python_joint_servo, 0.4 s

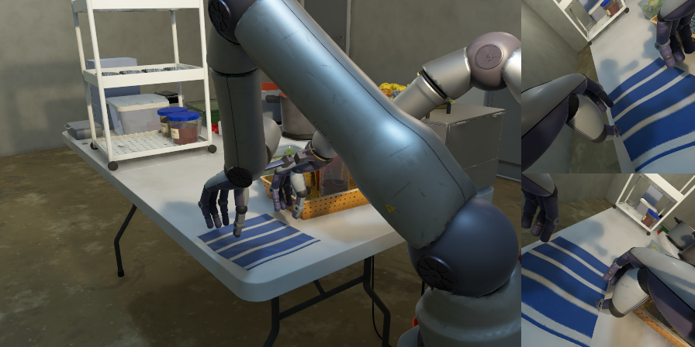R joints -39 70 80 -84 18 90, 579 252 60, 0 9 -100, 91 41 4, 39, tips 17 23 137, 25 79 138, 5 79 138, -14 80 134. L joints 27 28 127 -151 27 139, 510 403 68, 3 4 -100, -91 -41 -4, 39, tips 17 -23 137, 25 -79 138, 6 -79 138, -14 -80 134. Camera -368 519 481, 93 -20 -32, -22 -98 -3
right.servo_j([-0.685, 1.222, 1.396, -1.474, 0.322, 1.568])
right.gripper.move(0.039)
right.move_thumb(0.017, 0.023, 0.137)
right.move_index(0.025, 0.079, 0.138)
right.move_middle(0.005, 0.079, 0.138)
right.move_ring(-0.014, 0.080, 0.134)
left.servo_j([0.467, 0.481, 2.209, -2.643, 0.468, 2.418])
left.gripper.move(0.039)
left.move_thumb(0.017, -0.023, 0.137)
left.move_index(0.025, -0.079, 0.138)
left.move_middle(0.006, -0.079, 0.138)
left.move_ring(-0.014, -0.080, 0.134)

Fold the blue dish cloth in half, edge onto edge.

right.servo_j([-0.677, 1.233, 1.389, -1.495, 0.318, 1.583])
right.move_thumb(0.017, 0.024, 0.137)
right.move_ring(-0.015, 0.080, 0.134)
left.servo_j([0.474, 0.501, 2.199, -2.663, 0.475, 2.434])
left.move_middle(0.005, -0.080, 0.138)
left.move_ring(-0.014, -0.079, 0.134)
